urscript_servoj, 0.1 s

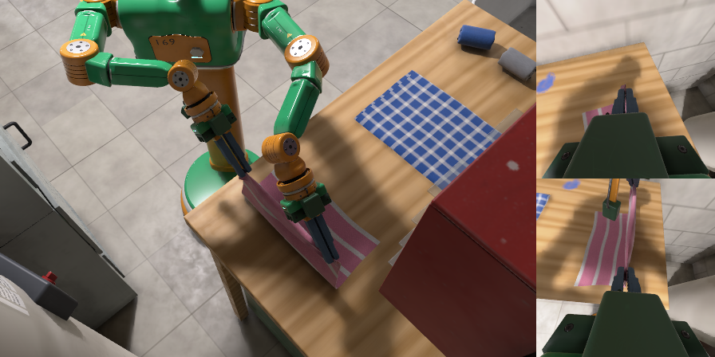R joints 106 -2 -93 89 -109 58 -125, 414 164 1026, 48 49 -73, 72 -70 0, 6. L joints 109 34 -119 57 -112 59 -111, 597 347 1029, 62 43 -66, 58 -82 0, 2. Torso joints 785. Camera 919 276 1906, -48 -6 -87, -6 100 -3
servoj([1.8439, -0.0410, -1.6315, 1.5461, -1.8974, 1.0049, -2.1777]) # right
rq_move(236) # right
servoj([1.8975, 0.5951, -2.0730, 0.9994, -1.9604, 1.0233, -1.9400]) # left
rq_move(247) # left
set_torso([0.785])

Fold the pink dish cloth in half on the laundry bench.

servoj([1.8284, -0.0683, -1.6495, 1.5615, -1.9353, 1.0006, -2.1286]) # right
rq_move(255) # right
servoj([1.8910, 0.6177, -2.0771, 1.0104, -1.9500, 1.0441, -1.9298]) # left
rq_move(255) # left
